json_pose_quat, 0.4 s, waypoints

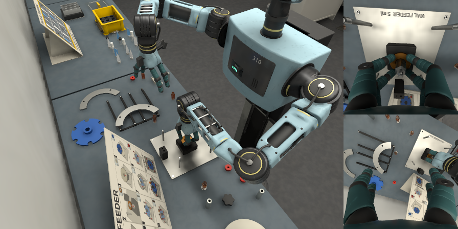R 400 -203 1151, 0 0 -100, -34 94 0, 112, tips 19 -66 131, 19 66 131, -19 66 131, -19 -66 131. L 336 -35 919, 0 0 -100, 0 100 0, 21, tips 19 18 130, 19 -19 130, -19 -17 130, -19 16 130. Base. Camera 666 448 1753, -31 -57 -76, -87 49 -2
{"right": {"position": [0.400, -0.203, 1.151], "rotation": [0.002, -0.172, 0.985, 0.001], "gripper": 0.112, "thumb": [0.019, -0.066, 0.131], "index": [0.019, 0.066, 0.131], "middle": [-0.019, 0.066, 0.131], "ring": [-0.019, -0.066, 0.131]}, "left": {"position": [0.336, -0.035, 0.919], "rotation": [0.001, 0.000, 1.000, 0.001], "gripper": 0.021, "thumb": [0.019, 0.018, 0.130], "index": [0.019, -0.019, 0.130], "middle": [-0.019, -0.017, 0.130], "ring": [-0.019, 0.016, 0.130]}, "base": [0.000, 0.000, 0.000]}

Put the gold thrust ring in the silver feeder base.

{"right": {"position": [0.399, -0.203, 1.151], "rotation": [0.003, -0.172, 0.985, 0.000]}, "left": {"position": [0.335, -0.035, 0.910], "rotation": [0.000, 0.000, 1.000, 0.001], "gripper": 0.006, "thumb": [0.018, 0.011, 0.128], "index": [0.019, -0.007, 0.126], "middle": [-0.019, -0.006, 0.126], "ring": [-0.019, 0.005, 0.126]}}
